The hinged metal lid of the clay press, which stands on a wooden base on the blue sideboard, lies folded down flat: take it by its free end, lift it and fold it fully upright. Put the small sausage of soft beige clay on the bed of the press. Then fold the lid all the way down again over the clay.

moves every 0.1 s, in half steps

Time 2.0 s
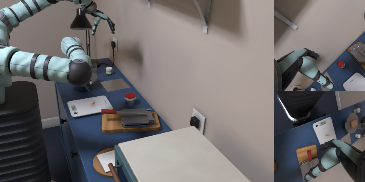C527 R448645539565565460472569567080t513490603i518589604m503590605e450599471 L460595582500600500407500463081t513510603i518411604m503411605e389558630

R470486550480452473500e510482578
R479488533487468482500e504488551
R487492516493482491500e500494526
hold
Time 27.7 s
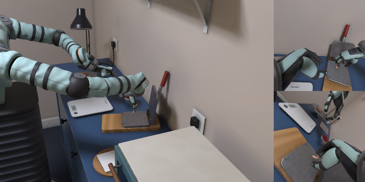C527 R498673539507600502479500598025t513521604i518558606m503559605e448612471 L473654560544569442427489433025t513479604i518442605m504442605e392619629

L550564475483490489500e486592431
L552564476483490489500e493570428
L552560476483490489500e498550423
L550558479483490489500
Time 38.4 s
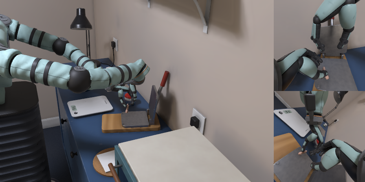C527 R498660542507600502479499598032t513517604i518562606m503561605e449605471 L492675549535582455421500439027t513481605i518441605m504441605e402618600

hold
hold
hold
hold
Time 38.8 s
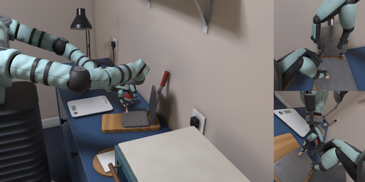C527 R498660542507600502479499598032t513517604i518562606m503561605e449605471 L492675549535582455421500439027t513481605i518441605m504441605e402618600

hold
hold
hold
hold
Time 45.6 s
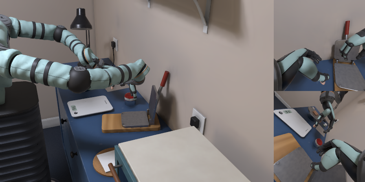C527 R498660542507600502479499598032t513517604i518562606m503561605e449605470 L476653570540579453421503438046t513490605i518431605m503431605e394610631

L445424566503498505500e463444571
L443426566503498505500e457444566
L443426564501500506500e452442563
L448428561501500506500e451442555
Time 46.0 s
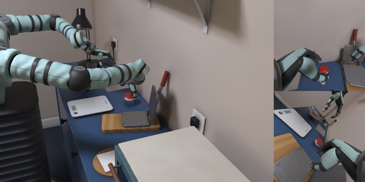C527 R498660542507600502479499598032t513517604i518562606m503561605e449605471 L464638584538580454422501437046t513490605i518431605m503431605e384598646

L453436555501498504500e452448545
L461448544501498504500
L471462532
L483480516502500502500
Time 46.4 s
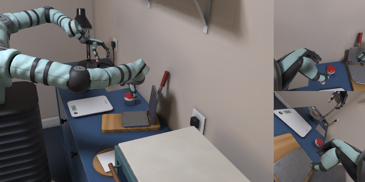C527 R498660542507600502479500598032t513517604i518562606m503561605e449605471 L457628593537581455423500436046t513490605i518431605m503431605e375589654

hold
L500496500
hold
hold
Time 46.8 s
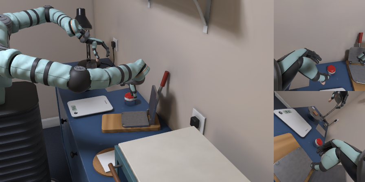C527 R498660542507600502479500598032t513517604i518562606m503561605e449605471 L457628593537582456423500436046t513490605i518431605m503431605e374588654

hold
R496494499 L496500501e502514498
Re504498503 L498508502e502530502
R498494500e506502499 L498516500e504542503
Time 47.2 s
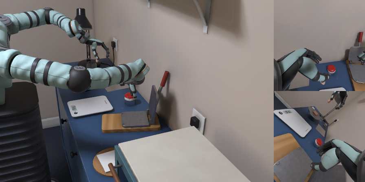C527 R498660542507600502479500598032t513517604i518562606m503561605e449605470 L457630593537582456423500436046t513490605i518431605m503431605e374591654

Re509510497 L498520500e506548503
Re509514495 L498526500e508554503
Re509516493 L498530500500500500500e508556503
Re511518492 L498534498e510558504
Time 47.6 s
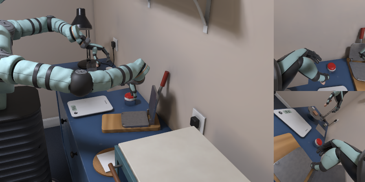C527 R498660542507600502479500598032t513517604i518562606m503561605e451608468 L457637593536582456423500436046t513490605i518431605m503431605e375602655

Re511520492 L498534498e510562504
Re511520494 L498536500500500500500e510562504
Re511520494 L498538500e510560504
Re511522496 L496536499e512560504
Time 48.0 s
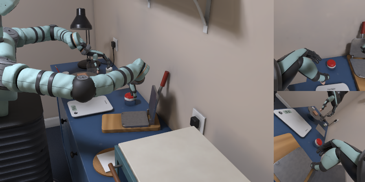C527 R498660542507600502479500598032t513517604i518562606m503561605e453612465 L457646593536582456423500436046t513490605i518431605m503431605e377616656

Re513522496 L496534499e511558506
Re513522496 L498532500e513556506
R498498500e510522498 L498526500e512550504
Re508518499 L498520500e510544502
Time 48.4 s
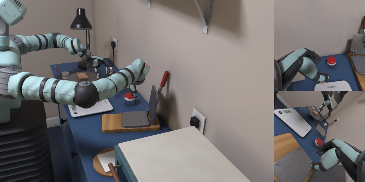C527 R498660542507600502479499598032t513517604i518562606m503561605e456616463 L457653593536582456423500436046t513490605i518431605m503431605e380628658

Re508514501 L496516499e508536501
R496498499 L496512497e506530501
R496500499 L496504499e504520499
L496498499e500512498
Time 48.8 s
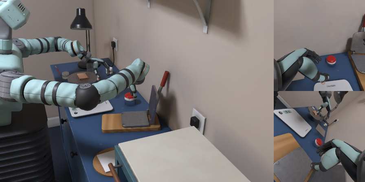C527 R498660542507600502479500598032t513517604i518562606m503561605e457618462 L457655593536582456423500436046t513490605i518431605m503431605e381633658

R498498500
hold
hold
hold
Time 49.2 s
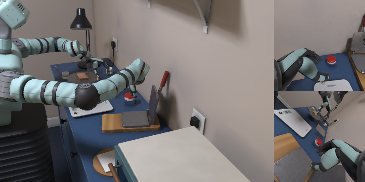C527 R498660542507600502479499598032t513517604i518562606m503561605e457618462 L457655593536582456423500436046t513490605i518431605m503431605e381634658

R509482497501496492500t500497500i500503500m500503500 L513504482t500495500i500505500m500505500
R521464495507492483500 L530510462502502498500t500498500i500502500m500501500
R533450493510490475500 L545514446504504499500t500498500
R542442492513488472500 L554518438504504501500i499500500m500501500
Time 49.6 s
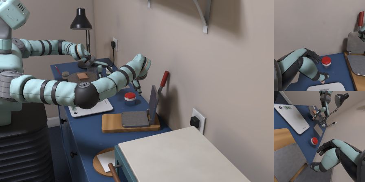C527 R505651541521597508473498596037t513515604i518565606m503564605e456617462 L465658584535583457422501438042t513488605i518434605m503433605e389636651

R544434493513488470500 L557518432504504501500t500498500i500502500
R546434493513488470500 L557518432
R546432493513486468500 L557518432502504498500
R544432493513486468500 L557518432504504499500t500498500i500501500m500501500
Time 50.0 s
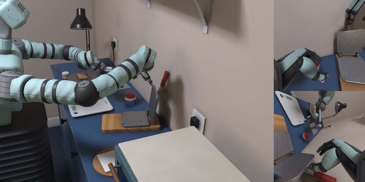C527 R516637540541589521462496592037t513514604i518565606m503564605e456615463 L478663569533584458420502440038t513486605i518436605m503435605e401639636

R542436492513488470500 L557520432504504499500i500501500e546500424
R539444494511490471500 L557518432502504498500t500499500m500501500e540496423
R529456496508492477500 L554520438502504498500e532498424
R518466499506494485500 L547522445502504498500
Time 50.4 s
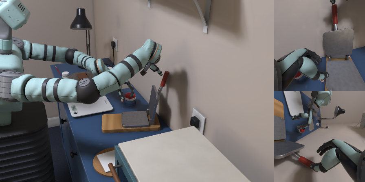C527 R525626539555578531454497589037t513514604i518565606m503564605e457613465 L491669555531586459418503443036t513485605i518436605m503436605e410639619

R508480501503496492500 L540524454502502498500
L537526459502502498500
L534530463
L532530464500502498500
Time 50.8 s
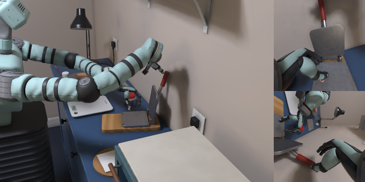C527 R526624539556576533453497588037t513514604i518565606m503564605e457613467 L500676545531586460417504444036t513485605i518436605m503436605e414639605

L529526470
L522520477500500498500
L510510487500500498500
hold
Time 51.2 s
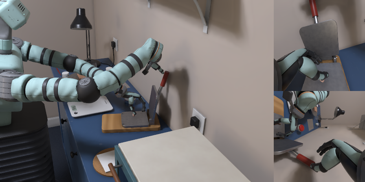C527 R526625539556576532453497588037t513514604i518565606m503564605e457613467 L504680541531586460417504445036t513485605i518436605m503436605e414640595

hold
hold
hold
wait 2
L498498502
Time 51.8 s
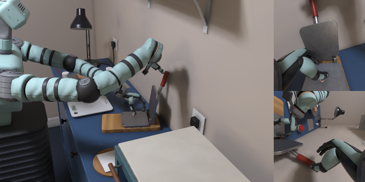C527 R526625539556576532453497588037t513514604i518565606m503564605e457613467 L504680541531586460417505445036t513485605i518436605m503436605e414640595

hold
hold
hold
R493508479503498496500t500505500i500494500m500495500 L496490501495500495500
R489520456505496493500 L496484501487500490500
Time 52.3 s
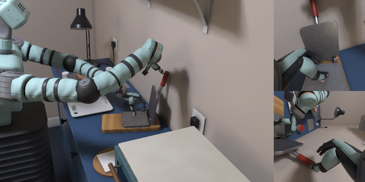C527 R526625537556576533453496588035t513515604i518563606m503563605e457614464 L505679541532585459417505445036t513485605i518436605m503436605e414640596

R486532435507496491500t500505500i500494500m500495500 L496478499480500487500
R486540421510494489500t500501500i500498500m500499500e471534429 L496474501476500484500e495510534
R481546416510492487500t500501500i500498500m500499500 L496474501476502482500e495510532
R474554421512492488500t500499500 L496476501478502482500
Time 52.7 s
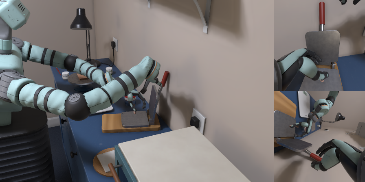C527 R523634521561568541449495586027t513519604i518558606m503559605e450621447 L505674540541573446417506444036t513485605i518436605m503436605e413643603

R463566442512490486500t500501500i500498500m500499500 L498480502484500487500
R451576462515488484500i500500499m500499500e452570446 L498486502487500492500
R444580485515488484500t500502500i500499500e452588460 L496492501493500495500
R439582503515490484500i500501500e454592473 L496496501
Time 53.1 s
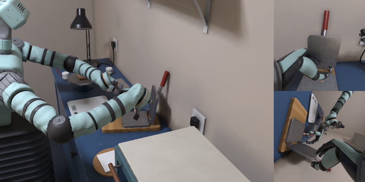C527 R513650512565556552442493581025t513520604i518557605m503558605e439635434 L505671540546565439418506444036t513485605i518436605m503436605e412645606

R436582510515490484500
R435578512513490484500
R442568519512490486500
R451556529512492488500
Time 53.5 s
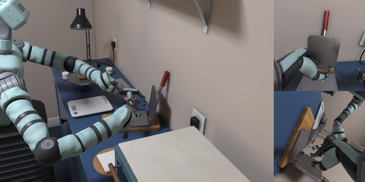C527 R500667515567542561435492576024t513521604i518557605m503558605e428653430 L505671540546565439418506444036t513485605i518436605m503436605e412645606

R462538539507494491500
R471524546
R478512553502498498500
R481506556e515512523
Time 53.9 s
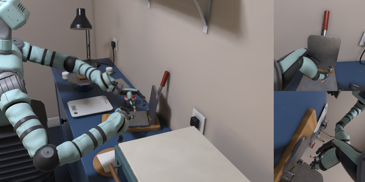C527 R494674525567536565433492574024t513521604i518558605m503558605e426661434 L505671540546565439418506444036t513485605i518436605m503436605e412645606

R482504550500498498500e515506519
R486502540
R490498523
hold
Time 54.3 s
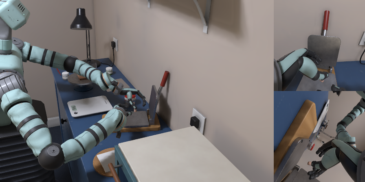C527 R492675534567536565432492573024t513521604i518558605m503558605e428662437 L505672540546565439418506444036t513485605i518436605m503436605e412645606

hold
hold
R504498503495498493500
R512500504490494486500
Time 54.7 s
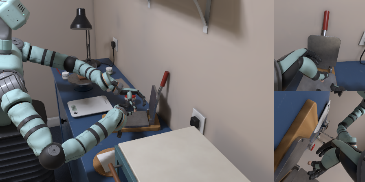C527 R492675534567535566431496572024t513521604i518558605m503558605e429662437 L505671540546565439418506444036t513485605i518436605m503436605e412645606

R516502504489492482500
R515502506487492480500
R515500508490494486500
R513502510493498493500
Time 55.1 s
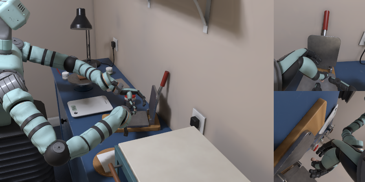C527 R497676535567532567428510568024t513521604i518558605m503558605e432661440 L505671540546565439418506444036t513485605i518436605m503436605e412645606

R512502514497500495500
R514504516
hold
R499498504
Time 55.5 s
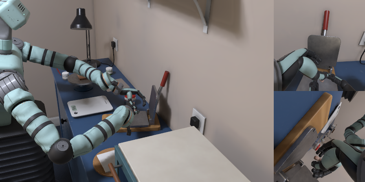C527 R499678538568532566428512568024t513521604i518558605m503558605e434662444 L505672540546565439418506444036t513485605i518436605m503436605e412645606

hold
Rt500502500i500497500m500497500
Rt500504500i500495500m500495500
Rt500504500i500495500m500495500
Rt500504500i500495500m500495500
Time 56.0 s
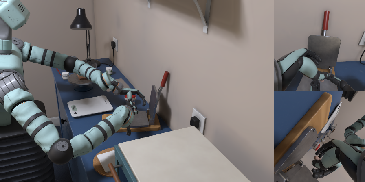C527 R499678538568532566428512568016t513524604i518553605m503553605e434662444 L505672540546565439418506444036t513485605i518436605m503436605e412645606

Rt500504500m500496500
Rt500504500
Rt500501500i500498500
Rt500501500i500498500m500499500
Ri500500499
Ri500501500
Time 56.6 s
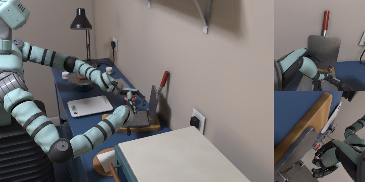C527 R499678538568532566428512568009t513528604i518549605m503550605e434662444 L505671540546565439418506444036t513485605i518436605m503436605e412645606

Ri500501500
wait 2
L498490500
L500482498
L501480496
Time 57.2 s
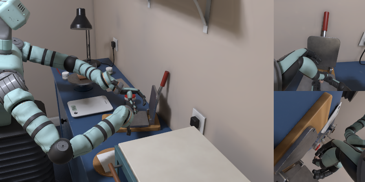C527 R499678538568532566428512568009t513528604i518550605m503550605e434662444 L505670540546565439418506444036t513485605i518436605m503436605e412645606

L501480496
Rm500501500 L500480498
L500482498
L498488500
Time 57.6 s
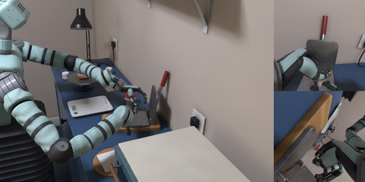C527 R499678537568532566428512568009t513528604i518550605m503550605e434662444 L506667539546565439418506444036t513485605i518436605m503436605e413643605

hold
hold
L498488498
L501480496
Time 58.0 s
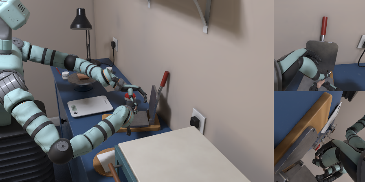C527 R499678538568532566428512568009t513528604i518550605m503550605e434662444 L506666539546565439418506444036t513485605i518436605m503436605e413642604

R498496500 L501478496
L501478496
L501478496
L501478496e505482493
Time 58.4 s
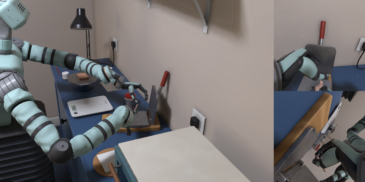C527 R499678537568532566428512568009t513528604i518550605m503550605e434662444 L507662538546565439418506444036t513485605i518436605m503436605e414640603

hold
L498492502
hold
L496496501
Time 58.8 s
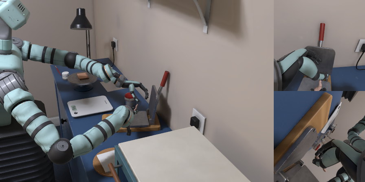C527 R499678537568532566428512568009t513528604i518550605m503550605e434662444 L508660537546565439418506444036t513485605i518436605m503436605e414638603

L493494503
L486480514
L478462527
L468450539
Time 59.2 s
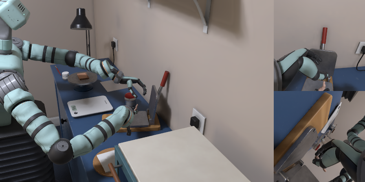C527 R499678537568532566428512568009t513528604i518550605m503550605e434662444 L504655541546565439418506444036t513485605i518436605m503436605e414638607

R498496502498500502500 L458446550
R498496502495502507500 L448452559502500502500e483486570
R495498503492504513500 L439464565504500503500e476486577
R493500505487506518500 L433474568503500505500e468492578
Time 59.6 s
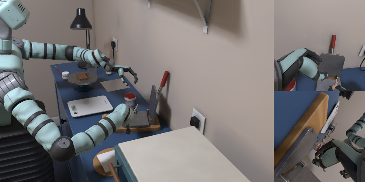C527 R499678538567540563429510569009t513528604i518550605m503550605e436659443 L493646554546566441418507443036t513485605i518436605m503436605e410635623

R495500505482508524500 L430480572503500507500e462494577
R495498505482508527500 L430480572505500507500e458490574
R495500505482508527500 L428482574505498505500e454488574
R495500503480510527500 L428482574505498505500e449484571
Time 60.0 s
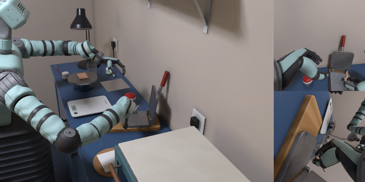C527 R498680538560561552432505573009t513528604i518550605m503550605e441651444 L477643570545569443418506442036t513485605i518436605m503436605e400634640

R495500505479510529500 L430482572505500507500e445480568
R495498505481510529500 L433482567503500507500
R495500505482510527500 L440484560503500507500
R497500506480508527500 L454486548503500505500
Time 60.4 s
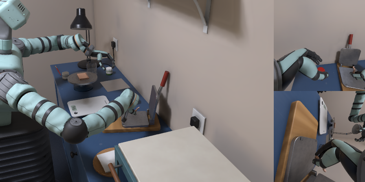C527 R497681539548579537437502577009t513528604i518550605m503550605e447644448 L464640584542572445419504442036t513485605i518436605m503436605e388629654

R497502504480508527500 L466490533
R497502504482510527500 L481494517502500502500
R497502504482510527500
R497504504481508529500
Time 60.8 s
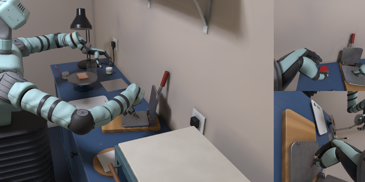C527 R497683539531592522442501581009t513528604i518550605m503550605e452639455 L461639587542573446419504442036t513485605i518436605m503436605e383628657

R497508506481508529500
R499510504482508526500
R500510502484508522500
R498508502489506519500
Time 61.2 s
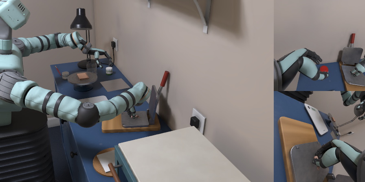C527 R496686539514599509447500585009t513528604i518550605m503550605e455637464 L461639588541573446419504442036t513485605i518436605m503436605e383628657

R500504502492504513500e510490530
R500500500495502505500
R498498500
hold
hold
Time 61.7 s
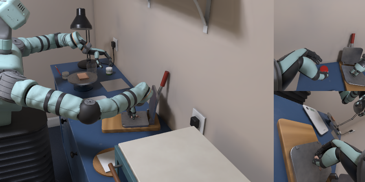C527 R496687540510599506448500585009t513528604i518550605m503550605e456636467 L461639587541573446418504442036t513485605i518436605m503436605e383627657

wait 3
R498498498
hold
R498498500
hold
hold
Rt500494500i500507500m500506500
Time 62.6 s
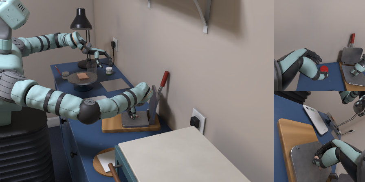C527 R496687540510599506448500585009t513528604i518550605m503550605e456636467 L461639587542573446418504442036t513485605i518436605m503436605e383627657

Rt500492500i500511500m500508500
Ri500512500
Ri500509500
Ri500506500
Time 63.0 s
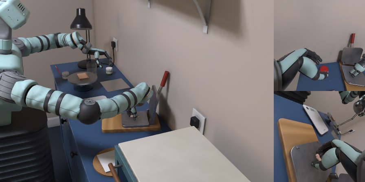C527 R497687539509599506448500585026t513521604i518561605m503558605e456636467 L461639587541573446418504442036t513485605i518436605m503436605e383627657

hold
R498490500i501501501
R498480500
R492466497i500496500
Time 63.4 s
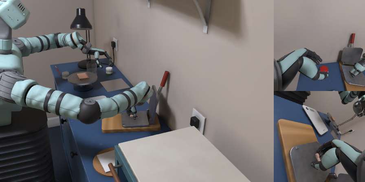C527 R497685540509599506448500585028t513520604i518564606m503558605e456635467 L461639587541573446418504442036t513485605i518436605m503436605e383627657

R487456492i499495500
R485454490
R485456490i500498500
R489468492
